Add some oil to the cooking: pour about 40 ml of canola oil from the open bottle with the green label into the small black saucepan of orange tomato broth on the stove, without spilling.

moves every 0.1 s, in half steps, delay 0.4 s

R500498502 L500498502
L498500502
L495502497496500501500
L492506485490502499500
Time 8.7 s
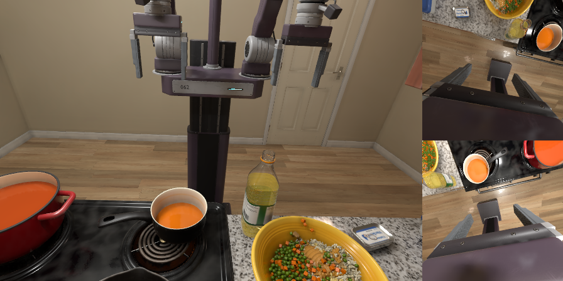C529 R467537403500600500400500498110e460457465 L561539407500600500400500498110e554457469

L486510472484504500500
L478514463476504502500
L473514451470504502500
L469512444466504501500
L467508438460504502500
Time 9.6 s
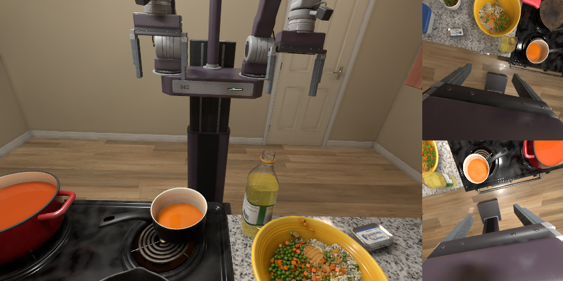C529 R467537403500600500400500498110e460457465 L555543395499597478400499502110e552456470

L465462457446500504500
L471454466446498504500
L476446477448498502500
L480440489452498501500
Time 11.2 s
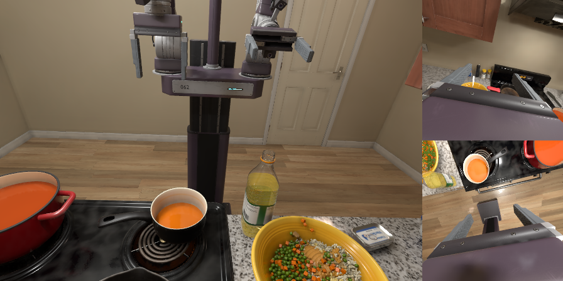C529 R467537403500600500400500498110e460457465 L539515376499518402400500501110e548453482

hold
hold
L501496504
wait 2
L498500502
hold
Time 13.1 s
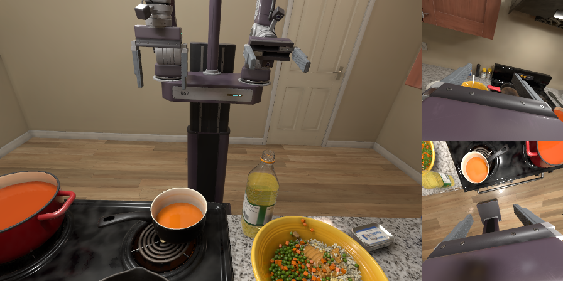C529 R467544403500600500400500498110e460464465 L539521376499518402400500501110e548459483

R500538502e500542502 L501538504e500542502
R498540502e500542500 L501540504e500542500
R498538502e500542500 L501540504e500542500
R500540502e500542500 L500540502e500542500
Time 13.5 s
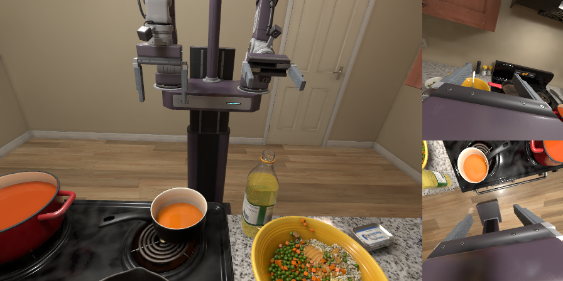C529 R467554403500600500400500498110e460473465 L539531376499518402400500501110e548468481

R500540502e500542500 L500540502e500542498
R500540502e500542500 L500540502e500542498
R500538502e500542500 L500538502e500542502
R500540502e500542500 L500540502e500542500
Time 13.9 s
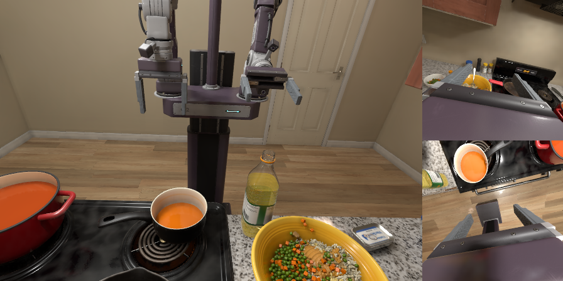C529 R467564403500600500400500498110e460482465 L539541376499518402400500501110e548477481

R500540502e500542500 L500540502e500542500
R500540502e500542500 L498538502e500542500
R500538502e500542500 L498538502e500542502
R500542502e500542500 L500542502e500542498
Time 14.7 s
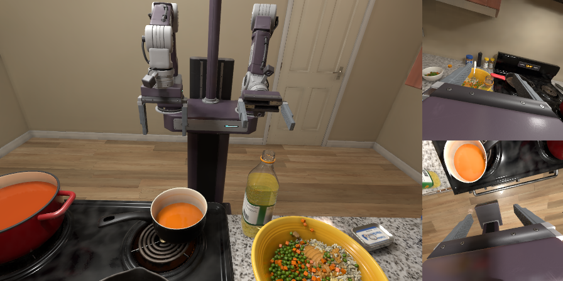C529 R467581403500600500400500498110e460499465 L539558376499518402400500501110e548495481

R500538502e500542500 L500538502e500542500
R500540502e500542500 L500538502e500542500
R500542502e500542500 L500542502e500542498
R500542502e500542500 L500542502e500542498
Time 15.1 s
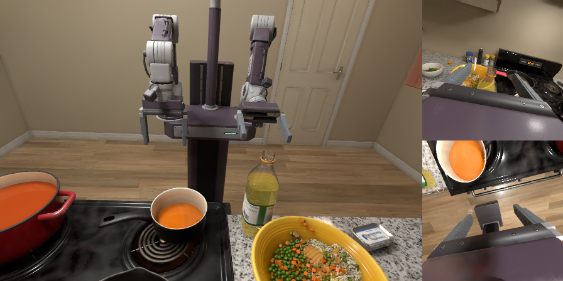C529 R467591403500600500400500498110e460508465 L539568376499518402400500501110e548504481

R500538500e500542500 L500540502e500542500
R500540500e500542500 L500540502e500542500
R498540502e500542500 L500538502e500542502
R498540502e500542502 L500540502e500542500
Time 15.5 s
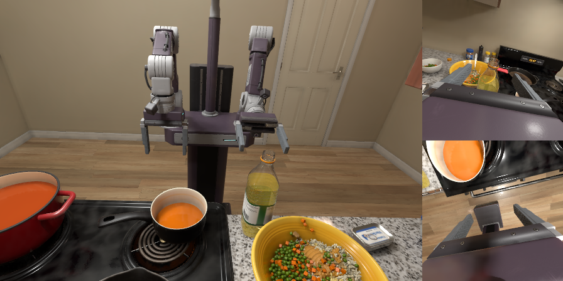C529 R467600403500600500400500498110e460517465 L539577376499518402400500501110e548513481

R500540502e500542502 L500540502e500542500
R500540502e500542500 L498542502e500542500
R500540502e500542500 L498540502e500542500
R500540502e500542500 L500540502e500542498
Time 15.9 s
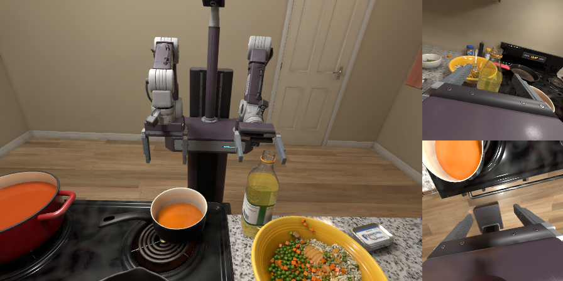C529 R467608403500600500400500498110e460526465 L539585376499518402400500501110e548522481

R500542502e500542500 L500540502e500542498
R500540502e500542500 L500540502e500542500
R500540502e500542500 L500540502e500542500
R500540502e500542500 L500540502e500542500
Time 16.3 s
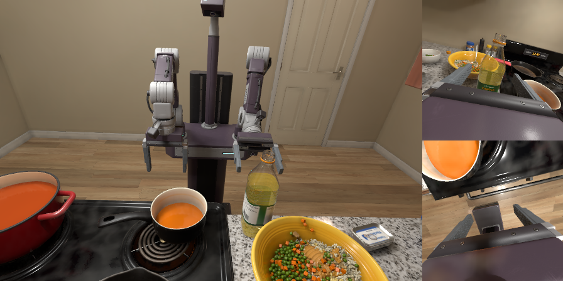C529 R467617403500600500400500498110e460535465 L539594376499518402400500501110e548530481

R500538502e500542500 L500538502e500542500
R500538500e500542500 L500538502e500542502
R500534500e500542502 L500534502e501540506
R500528502e500540502 L500528502e502540512
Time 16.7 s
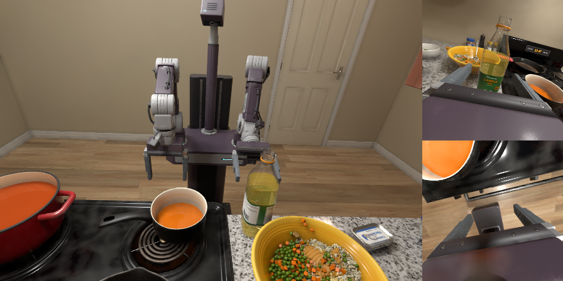C529 R467626403500600500400500498110e460544465 L539603376499518402400500501110e548539481

R500522502e500532502 L500522502e501530508
R500516502 L500514502
R500508502e500510500 L500508502e500510498
R500504502
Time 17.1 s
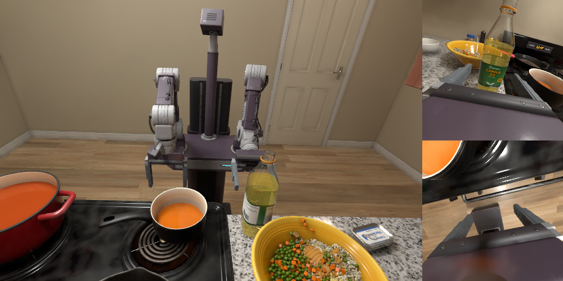C529 R467633403500600500400500498110e460552465 L539610376499518402400500501110e548548482

hold
hold
hold
L499500490
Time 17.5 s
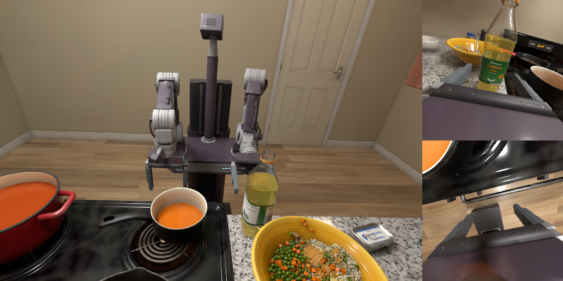C529 R467637403500600500400500498110e460557465 L539614376499518402400500501110e548552483

L499500478
L499500466
L500500458
L499500454498500498500
L499500454
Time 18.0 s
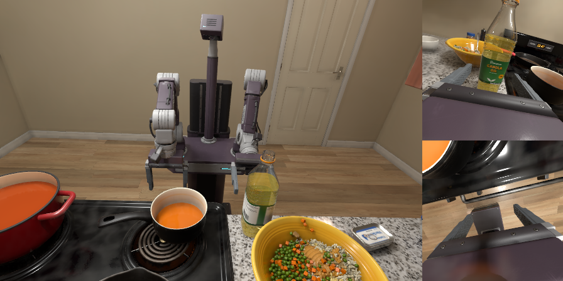C529 R467637403500600500400500498110e460557465 L539614375499518402400500501110e548553482

L500500460
L501500465
L500498474
L499498482500502500500
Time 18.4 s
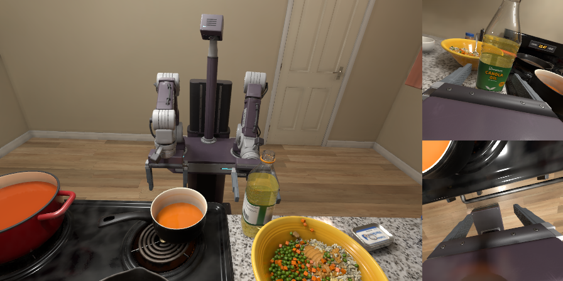C529 R467637403500600500400500498110e460557465 L539614366499517402400500501110e547555475

hold
L500500500
hold
L500498502500500500493
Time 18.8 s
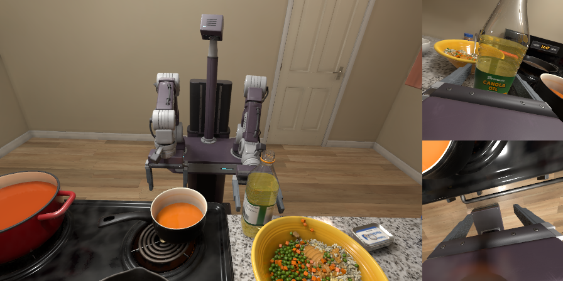C529 R467637403500600500400500498110e460557465 L539615358499517401400500501110e546557469

hold
hold
L500498502500500500493
hold
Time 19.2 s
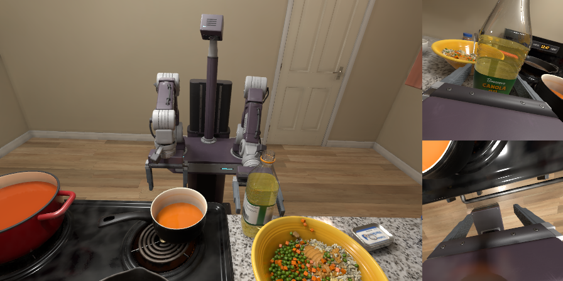C529 R467637403500600500400500498110e460557465 L539615357498517402400500502110e547557468

L500498502498500500493
hold
L499500504500500500493
hold
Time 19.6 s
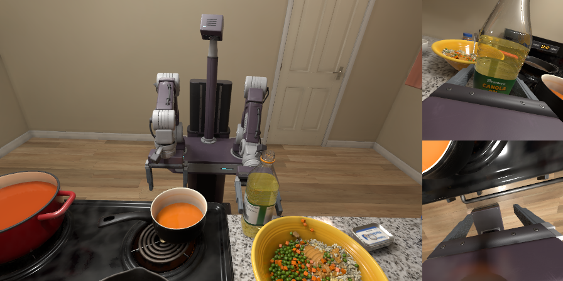C529 R467637403500600500400500498110e460557465 L539615357498517402400500502096e547557468

L500498502500500500493
hold
L500498502500500500493
hold
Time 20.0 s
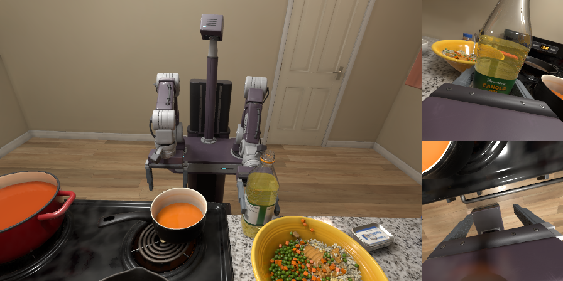C529 R467637403500600500400500498110e460557465 L539615357498517401400500502082e547557468

hold
hold
L500498502500500500493
L500498502500500500504
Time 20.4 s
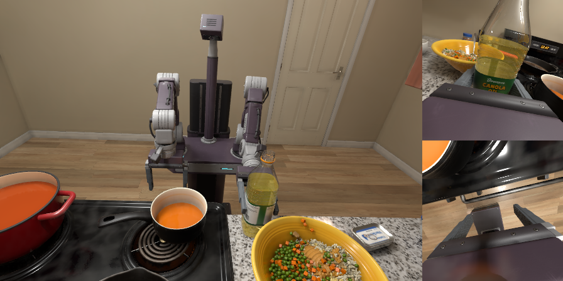C529 R467637403500600500400500498110e460557465 L539615357498517401400500502077e547557468

hold
hold
hold
hold
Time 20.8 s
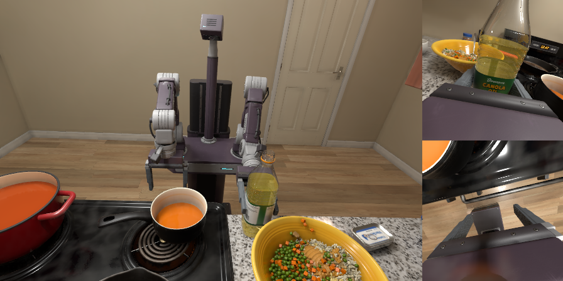C529 R467637403500600500400500498110e460557465 L539615357498517401400500502076e547557468

hold
L500492502
L500484502
L500478502
L499472504
L499472506498500498500
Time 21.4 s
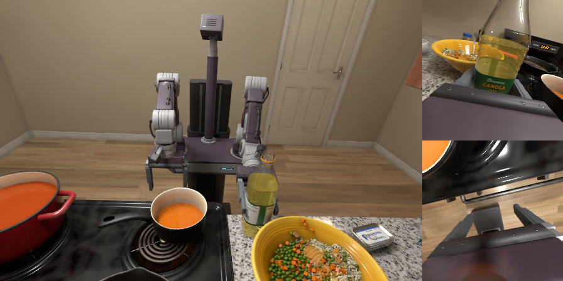C529 R467637403500600500400500498110e460557465 L539615357498517401400500502077e547557468

L499472506
L497472505499500496500
L495474505499500492500
L493482505499502490500
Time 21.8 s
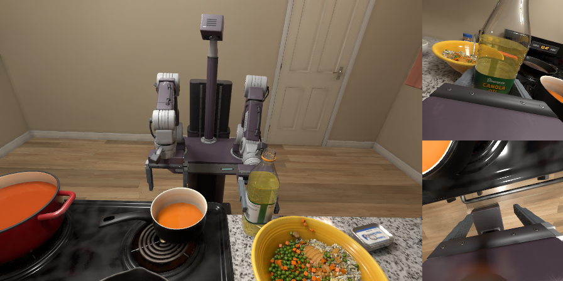C529 R467637403500600500400500498110e460557465 L539613357498518402400500502077e547556470

L493486505499502490500
L493490505501502490500
L493492505500502488500
L491494505500502484500
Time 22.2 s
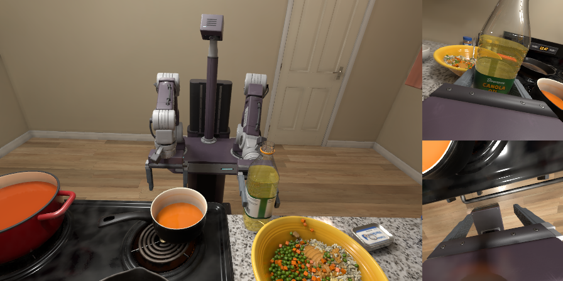C529 R467637403500600500400500498110e460557465 L538608358499518402400504502077e547555474

L491494505501502482500
L491496505501504480500
L491494505501504478500
L491496505503504477500
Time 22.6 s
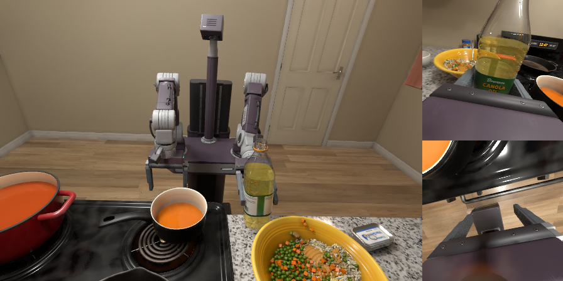C529 R467637403500600500400500498110e460557465 L537607358499518402401512504077e547555475

L490494503503504477500
L490494503503504477500
L490496503503502477500
L491496505503502479500
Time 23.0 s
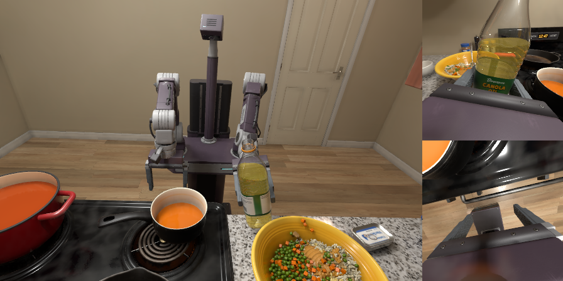C529 R467637403500600500400500498110e460557465 L535607359499519402404527506077e546555475

L491496505503502479500
L492496503503502479500
L492498503505504479500
L490500503505504479500
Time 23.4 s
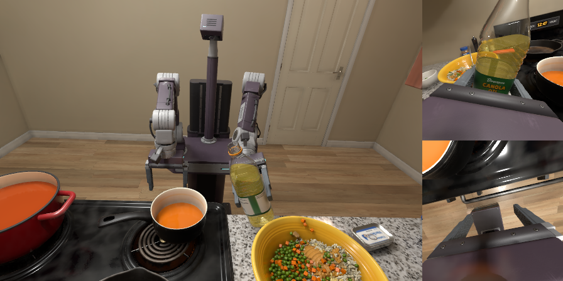C529 R467637403500600500400500498110e460557465 L533607359500521402409541509077e546555476

L491498505505502479500
L491498505505502479500
L490500503505502479500
L490502503505502479500
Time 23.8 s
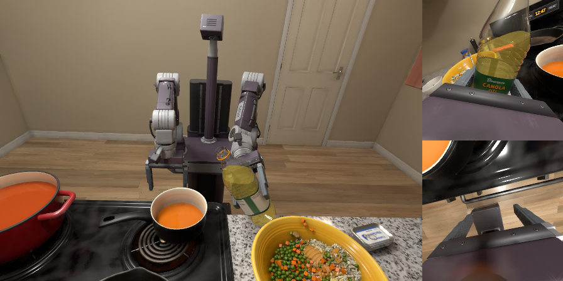C529 R467637403500600500400500498110e460557465 L531608359502525403418556512077e545555476

L492500503505502479500
L494500503505502479500
L495500505505502481500
L495498505506500483500
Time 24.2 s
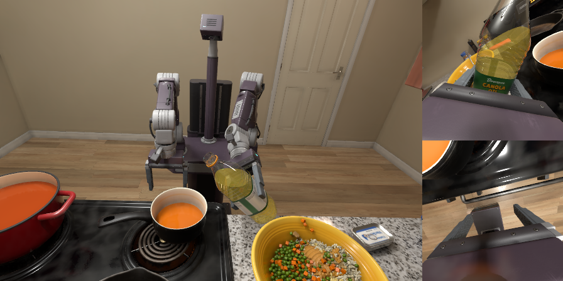C529 R467637403500600500400500498110e460557465 L530608359505528404428568516077e544555475

L495498505506500485500
L497498505504502487500
L499498504502502488500
L501496504502500488500
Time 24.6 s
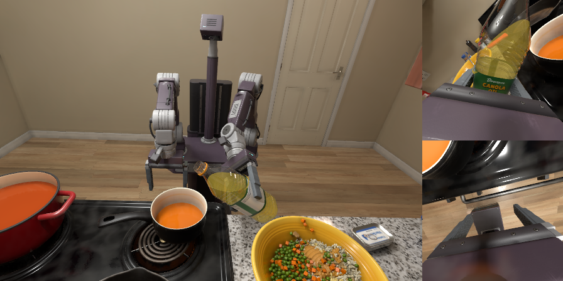C529 R467637403500600500400500498110e460557465 L528610359508531405440577520077e542555474

L501496504503500490500
L501496504501500492500
L501494504499500492500
L503494504501500492500
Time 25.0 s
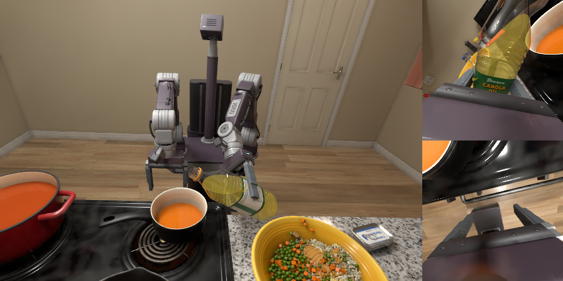C529 R467637403500600500400500498110e460557465 L527610359511534406448582523077e541555474

L503494504501500494500
L503494504499500496500
L503496506499500496500
L503496506
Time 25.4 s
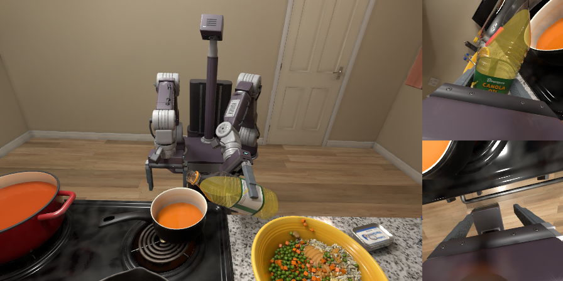C529 R467637403500600500400500498110e460557465 L528611359514534407454586524077e541556473

hold
hold
hold
L501494504500500498500
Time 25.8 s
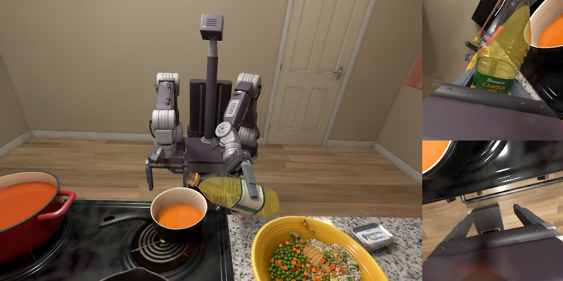C529 R467637403500600500400500498110e460557465 L528611359515534407457587525077e541556473

L501494504501500494500
L501494504501500492500
L503494504501500492500
L503494504501500492500
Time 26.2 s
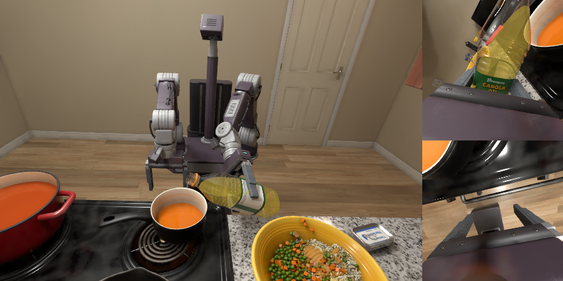C529 R467637403500600500400500498110e460557465 L528611359515534407458587525077e541556473

L503494504501500492500
L501494504499500492500
L501494504499500494500
L503494504501500494500
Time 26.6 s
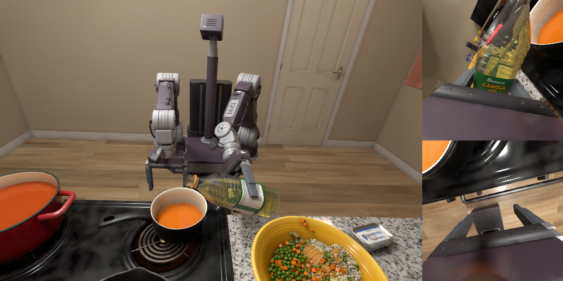C529 R467637403500600500400500498110e460557465 L529611359517534407462589525077e540556473

L503492504501500494500
L503492504
L501494504499500496500
L501494504
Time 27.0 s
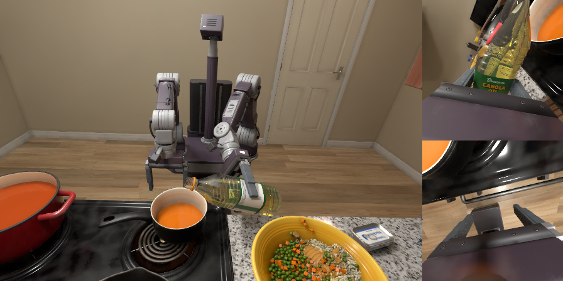C529 R467637403500600500400500498110e460557465 L529610359519533407467591526077e540556473

hold
hold
hold
hold
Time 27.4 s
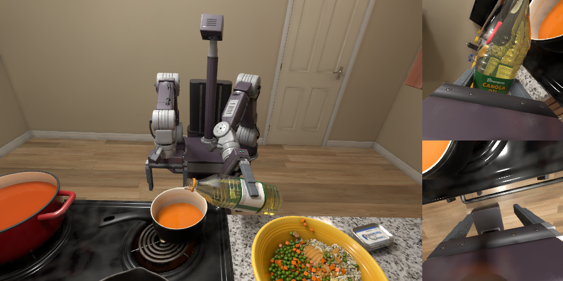C529 R467637403500600500400500498110e460557465 L529610359520533408470592526077e540556473

hold
hold
hold
hold
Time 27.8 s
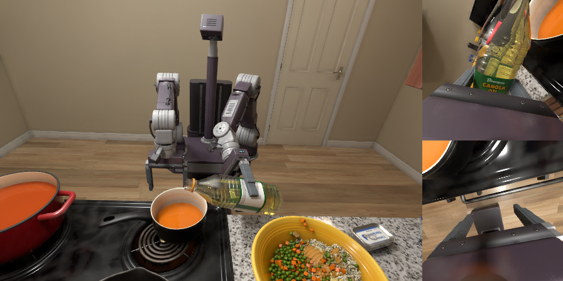C529 R467637403500600500400500498110e460557465 L529610359520533408471592526077e540556473

L501494504500500498500
L501494504501500496500
L501494504
L503494504499500496500
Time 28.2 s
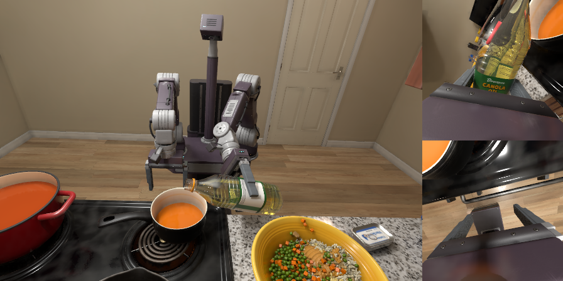C529 R467637403500600500400500498110e460557465 L529610359520533408471592526077e540556473

L503492504
L501492504499500496500
L501492504
L501492504500500498500
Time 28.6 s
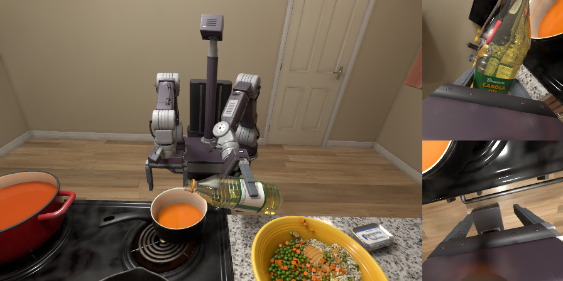C529 R467637403500600500400500498110e460557465 L529610360521533408472592527077e540556473

hold
L501494504
hold
hold
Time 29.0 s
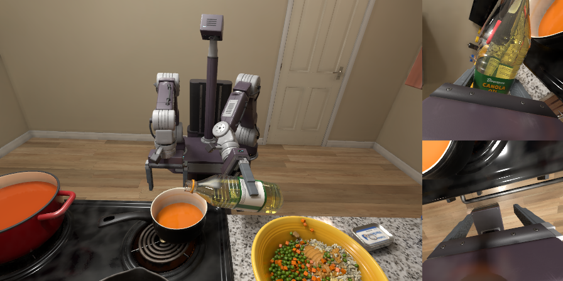C529 R467637403500600500400500498110e460557465 L530609360521532408475593527077e540556473

hold
hold
hold
hold
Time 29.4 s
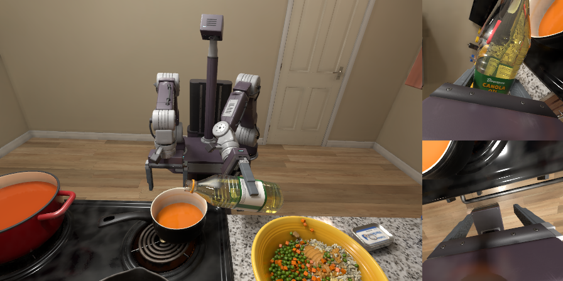C529 R467637403500600500400500498110e460557465 L530609360521532408475593527077e540556473

hold
L501494504500500498500
hold
L501492504500500498500
